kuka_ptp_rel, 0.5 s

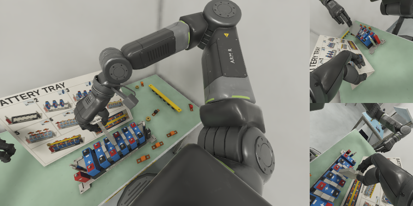R joints 130 42 -115 127 114 -39 -15, 342 -46 199, 12 -1 -99, 4 100 0, 7, tips 14 34 125, 25 54 126, 6 57 125, -10 43 56, -22 42 51. L joints 74 50 -55 87 112 -96 -66, 459 237 155, -1 0 -100, 26 97 0, 23, tips 15 -28 124, 24 -66 125, 6 -65 125, -10 -40 66, -21 -39 59. Torso joints 263. Base. Head -42 45. Camera 86 -54 530, 48 -47 -74, -67 -74 5

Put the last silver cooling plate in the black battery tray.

R: PTP_REL {A1 5.02, A2 -16.50, A3 -1.38, A4 6.66, A5 -38.05, A6 6.19, A7 45.51}
R: GRIP(0.0)
R: SET_thumb({thumb_x 1.7, thumb_y -0.3, thumb_z 0.2})
R: SET_index({index_x -0.9, index_y -1.1, index_z 0.0})
L: PTP_REL {A1 0.36, A2 -0.20, A3 0.01, A4 -0.07, A5 0.01, A6 -0.19, A7 0.29}
L: GRIP(22.3)
SET_torso({t1 -1.9})
